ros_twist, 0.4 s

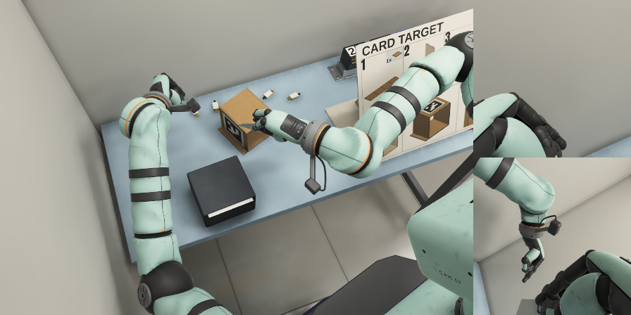R 510 -2 197, 66 12 -74, 64 42 64, 0, tips 12 36 103, 18 39 105, 4 39 104. L 697 72 156, 12 -53 -84, -96 14 -22, 0, tips 18 -37 67, 15 -40 105, 5 -37 63. Base. Camera 150 275 872, 42 -26 -87, -56 -83 -2

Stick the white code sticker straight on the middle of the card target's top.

right_twist: {linear: {x: 0.118, y: -0.059, z: -0.043}, angular: {x: -0.25, y: -0.01, z: -0.61}}
right_gripper: {position: 0.000}
right_thumb: {thumb_x: 0.000, thumb_y: 0.000, thumb_z: 0.000}
right_index: {index_x: 0.000, index_y: 0.000, index_z: 0.000}
right_middle: {middle_x: 0.000, middle_y: 0.000, middle_z: 0.000}
left_twist: {linear: {x: 0.000, y: 0.000, z: 0.000}, angular: {x: 0.00, y: 0.00, z: 0.00}}
left_gripper: {position: 0.000}
left_thumb: {thumb_x: 0.000, thumb_y: 0.000, thumb_z: 0.000}
left_index: {index_x: 0.000, index_y: 0.000, index_z: 0.000}
left_middle: {middle_x: 0.000, middle_y: 0.000, middle_z: 0.000}
cmd_vel: {linear: {x: 0.000, y: 0.000}, angular: {z: 0.000}}
